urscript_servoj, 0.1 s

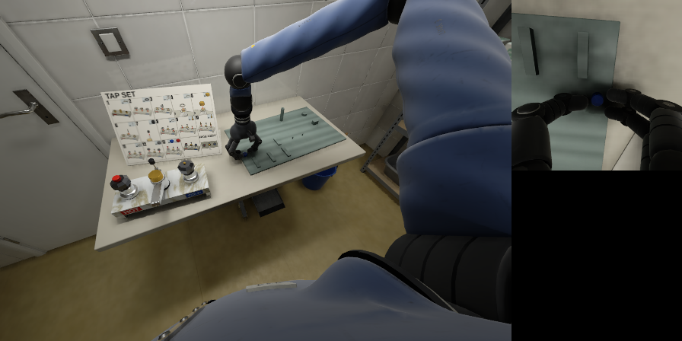R joints 113 31 -123 113 -64 10 69, 701 -140 18, 0 0 -100, -17 99 0, 26, tips 0 -25 159, 15 24 160, -15 23 160. Torso joints 578. Base. Camera 131 -26 590, 62 -18 -77, -28 -96 0
servoj([1.9681, 0.5345, -2.1441, 1.9709, -1.1134, 0.1728, 1.2059])
rq_move(211)
set_thumb([0.000, -0.025, 0.159])
set_index([0.015, 0.024, 0.160])
set_middle([-0.015, 0.023, 0.160])
set_torso([0.578])
set_base([0.000, 0.000, 0.0000])

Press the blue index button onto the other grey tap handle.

servoj([1.9622, 0.5351, -2.1451, 1.9715, -1.1104, 0.1642, 1.2061])
rq_move(213)
set_thumb([0.000, -0.023, 0.159])
set_index([0.015, 0.022, 0.160])
set_middle([-0.015, 0.021, 0.160])
set_base([0.000, 0.000, 0.0001])
